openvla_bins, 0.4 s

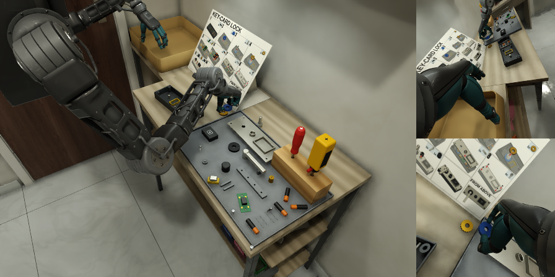R 79 -119 1145, 1 70 71, 79 -44 43, 19, tips 16 23 107, 17 69 108, 6 45 63, -10 43 56. L -259 -446 1333, 1 71 70, -84 -38 40, 96, tips 15 12 123, 21 -106 124, 4 -106 125, -13 -107 122. Base. Camera 783, -1 -71 -71

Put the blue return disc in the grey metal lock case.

87 107 138 126 89 87 11 128 128 128 128 128 128 128 128 128 128 128 128 128 128 128 128 128 128 255 128 128 128 128 128 128 128 128 128 128 128 128 128 128 128
